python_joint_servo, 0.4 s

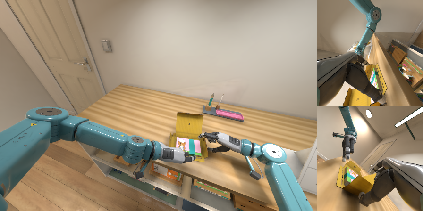R joints 22 22 -4 93 98 -71 -71, 490 -135 50, 21 66 -72, 21 69 69, 43, tips 15 6 121, 15 86 121, 6 43 74. L joints 81 38 -106 124 5 -26 30, 408 -26 45, 52 -32 -79, 10 94 -31, 71, tips 16 12 123, 16 -105 124, 6 -44 75. Torso joints 288. Base. Head 12 38. Camera 160 18 506, 77 16 -62, 21 -98 0
right.servo_j([0.384, 0.388, -0.068, 1.620, 1.714, -1.245, -1.235])
right.gripper.move(0.043)
right.move_thumb(0.015, 0.006, 0.121)
right.move_index(0.015, 0.086, 0.121)
right.move_middle(0.006, 0.043, 0.074)
left.servo_j([1.407, 0.661, -1.853, 2.164, 0.090, -0.460, 0.528])
left.gripper.move(0.071)
left.move_thumb(0.016, 0.012, 0.123)
left.move_index(0.016, -0.105, 0.124)
left.move_middle(0.006, -0.044, 0.075)
torso.move(0.288)
base.move(0.000, 0.000, 0.000)
head.move(0.211, 0.664)

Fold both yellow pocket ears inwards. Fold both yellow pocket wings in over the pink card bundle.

right.servo_j([0.385, 0.388, -0.069, 1.619, 1.713, -1.244, -1.235])
right.gripper.move(0.042)
right.move_thumb(0.015, 0.010, 0.119)
right.move_index(0.015, 0.085, 0.121)
right.move_middle(0.006, 0.044, 0.074)
left.servo_j([1.304, 0.776, -1.739, 1.972, 0.067, 0.038, 0.574])
left.gripper.move(0.072)
left.move_thumb(0.015, 0.013, 0.123)
left.move_index(0.015, -0.105, 0.124)
left.move_middle(0.006, -0.044, 0.074)
head.move(0.208, 0.665)
